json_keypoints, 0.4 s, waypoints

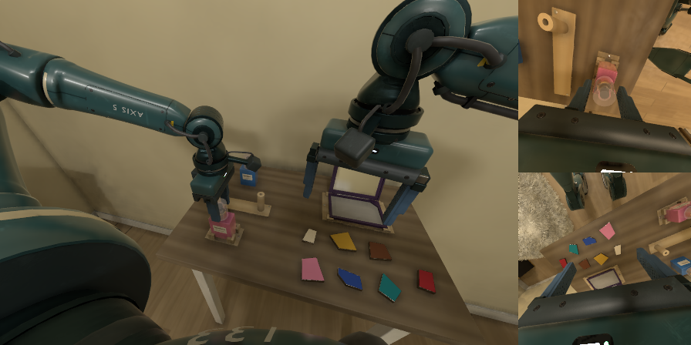R 352 14 1016, 0 0 -100, 0 100 0, 110. L 334 267 888, 0 0 -100, -97 -24 0, 47. Base. Camera 106 41 1229, 71 37 -60, 47 -88 0
{"right": {"points": [352.0, 14.4, 1135.6, 351.9, -50.5, 1015.6, 352.0, 79.5, 1015.7]}, "left": {"points": [334.1, 267.1, 1007.9, 301.8, 258.8, 888.0, 366.6, 274.7, 887.9]}, "base": [0.0, 0.0, 0.000]}

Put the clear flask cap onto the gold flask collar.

{"right": {"points": [352.0, 14.3, 1135.7, 351.9, -50.5, 1015.7, 352.0, 79.5, 1015.8]}, "left": {"points": [333.7, 267.1, 1009.9, 297.0, 257.7, 889.8, 371.1, 275.9, 890.0]}, "base": [-0.2, -0.1, 0.000]}
